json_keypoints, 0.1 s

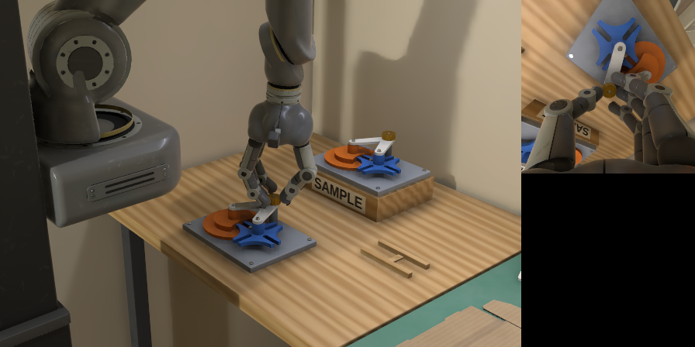R 449 75 76, -4 6 -100, -63 77 8, 21, tips 0 -21 176, 30 13 176, 0 24 179, -30 12 176. Base. Camera -360 -906 674, 57 72 -41, 78 -62 -1
{"arm": {"points": [454.1, 67.4, 196.1, 461.9, 59.1, 74.9, 436.1, 90.6, 78.0], "thumb": [0.0, -20.5, 175.6], "index": [30.3, 12.5, 175.8], "middle": [0.0, 23.6, 178.8], "ring": [-30.3, 11.9, 175.6]}, "base": [0.0, 0.0, 0.000]}

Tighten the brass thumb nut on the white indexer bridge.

{"arm": {"points": [451.0, 66.7, 195.0, 452.4, 63.9, 74.3, 439.8, 85.9, 76.4], "thumb": [0.0, -9.2, 171.5], "index": [30.3, 12.7, 175.7], "middle": [0.0, 8.8, 174.1], "ring": [-30.3, 12.2, 175.7]}}
